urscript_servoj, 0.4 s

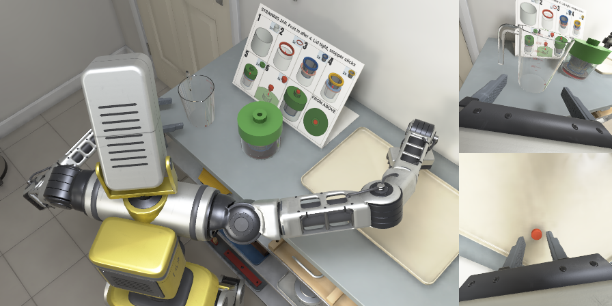R joints -54 105 35 66 106 -76 -28, 397 -598 53, 0 0 -100, -23 97 0, 43. L joints 14 43 -22 110 88 -36 138, 494 132 69, 57 -78 -26, -80 -59 1, 110. Torso joints 423. Base. Camera -415 -371 1229, 55 20 -81, 24 -97 -7
servoj([-0.9379, 1.8345, 0.6109, 1.1566, 1.8572, -1.3255, -0.4950]) # right
rq_move(155) # right
servoj([0.2420, 0.7591, -0.3796, 1.9138, 1.5343, -0.6347, 2.4143]) # left
rq_move(0) # left
set_torso([0.423])
set_base([0.000, 0.000, 0.0000])

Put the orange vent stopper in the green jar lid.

servoj([-0.9380, 1.8555, 0.5433, 1.1586, 1.9016, -1.2702, -0.4984]) # right
rq_move(162) # right
servoj([0.2406, 0.7578, -0.3798, 1.9121, 1.5357, -0.6340, 2.4106]) # left
set_torso([0.424])
set_base([0.000, 0.000, -0.0004])
